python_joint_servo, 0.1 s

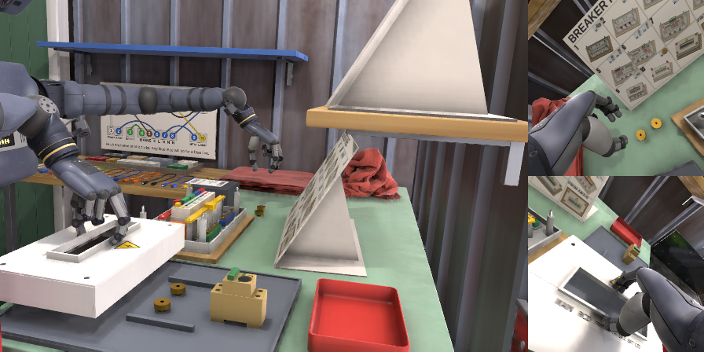R joints 96 68 -98 140 53 -81 83, 435 -238 927, 0 0 -100, 99 -14 0, 51, tips 15 14 124, 24 80 125, 6 80 125, -10 42 57, -22 41 52. L joints 90 56 -85 78 79 -59 17, 666 364 954, 0 0 -100, -99 13 0, 33, tips 15 -23 124, 24 -71 125, 6 -71 125, -10 -40 66, -22 -39 60. Torso joints 625. Base. Camera 774 -968 1192, -8 98 -19, 99 9 5
right.servo_j([1.683, 1.192, -1.708, 2.436, 0.932, -1.417, 1.452])
right.gripper.move(0.051)
right.move_thumb(0.015, 0.014, 0.124)
right.move_index(0.024, 0.080, 0.125)
right.move_middle(0.006, 0.080, 0.125)
right.move_ring(-0.010, 0.042, 0.057)
right.move_little(-0.022, 0.041, 0.052)
left.servo_j([1.565, 0.982, -1.487, 1.361, 1.382, -1.024, 0.290])
left.gripper.move(0.033)
left.move_thumb(0.015, -0.023, 0.124)
left.move_index(0.024, -0.071, 0.125)
left.move_middle(0.006, -0.071, 0.125)
left.move_ring(-0.010, -0.040, 0.066)
left.move_little(-0.022, -0.039, 0.060)
torso.move(0.625)
base.move(0.000, 0.000, 0.000)

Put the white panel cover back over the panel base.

right.servo_j([1.745, 1.187, -1.646, 2.430, 1.042, -1.464, 1.415])
right.gripper.move(0.035)
right.move_thumb(0.017, 0.039, 0.119)
right.move_index(0.023, 0.067, 0.123)
right.move_middle(0.006, 0.067, 0.122)
right.move_ring(-0.010, 0.042, 0.056)
right.move_little(-0.022, 0.042, 0.051)
left.move_little(-0.021, -0.039, 0.059)
